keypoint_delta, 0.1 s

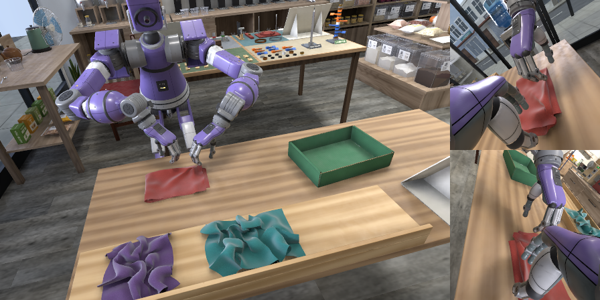R -258 587 842, -10 99 4, 92 11 -37, 43, tips 15 18 124, 21 76 125, 4 76 125, -13 76 122. L -122 590 817, -12 99 -8, 83 14 53, 45, tips 15 -17 125, 21 -76 125, 4 -76 125, -12 -77 122. Base. Camera 658, -4 57 82, 100 7 0

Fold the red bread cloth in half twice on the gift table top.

R496501500517504499505498494t500500500i500500500m500500500r500500500 L501502503489500494497497499t500497499i500501500m500501500r500502500 B500500500
